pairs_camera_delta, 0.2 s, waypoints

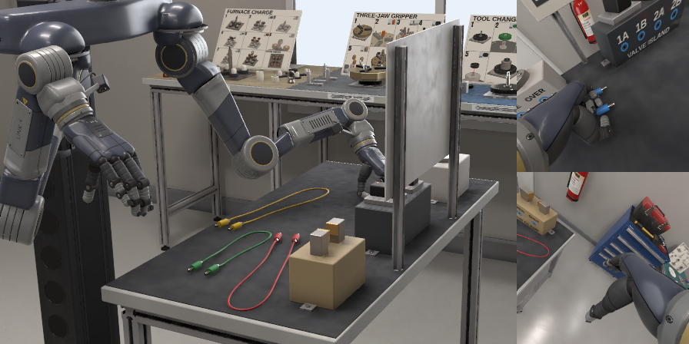R -227 45 1376, 3 96 28, 87 12 -49, 96, tips 15 -12 123, 21 106 124, 4 106 125, -13 107 122, -28 104 102. L 283 77 2110, -13 99 8, -76 -16 63, 10, tips 18 -29 106, 18 -65 107, 6 -43 75, -10 -40 66, -22 -39 60. Base. Camera 1519, -3 -96 -28

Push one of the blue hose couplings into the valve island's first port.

R: position x=+1 y=+0 z=+0 | L: position x=+0 y=+3 z=+1 rotation rx=+0.1 ry=-0.1 rz=+0.2 grip=+1 thumb thumb_x=+0 thumb_y=+1 thumb_z=+1 index index_x=-1 index_y=+0 index_z=+0 middle middle_x=+0 middle_y=+0 middle_z=+0 ring ring_x=+0 ring_y=+1 ring_z=+0 little little_x=+0 little_y=+0 little_z=+0 | base forward=+0 left=+0 turn_left=+0.0
